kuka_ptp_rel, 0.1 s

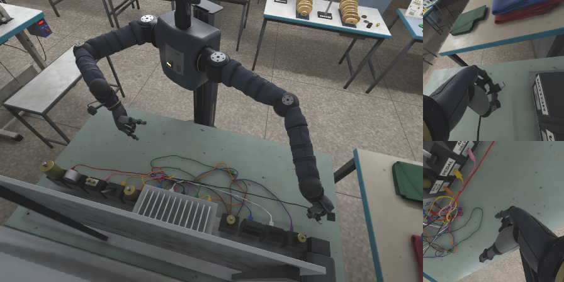R joints 84 18 -83 94 -82 70 -51, 457 119 151, -41 80 -44, 37 -29 -88, 71, tips 15 -12 123, 15 104 124, 6 43 74, -10 41 66, -22 40 59. L joints 84 95 -109 50 -110 65 -66, 218 893 38, 24 15 -96, 78 -62 10, 5, tips 18 -32 107, 18 -60 108, 7 -45 62, -10 -43 55, -22 -42 50. Torso joints 649. Base. Camera 684 677 862, -46 -34 -82, -65 76 5

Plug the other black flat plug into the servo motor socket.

R: PTP_REL {A1 -0.46, A2 1.16, A3 0.17, A4 1.05, A5 0.49, A6 -0.46, A7 3.09}
R: GRIP(71.0)
L: PTP_REL {A1 -0.37, A2 -0.23, A3 -0.19, A4 0.04, A5 -0.24, A6 -1.03, A7 -1.31}
L: GRIP(0.0)
